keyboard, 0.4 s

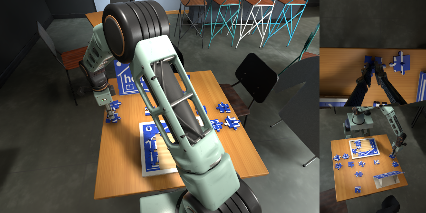R -242 613 478, 0 100 0, -40 0 92, 11. Base. Camera 663, 0 76 65, 100 0 0

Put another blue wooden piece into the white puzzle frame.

> d30 r30 s13 e20 x11
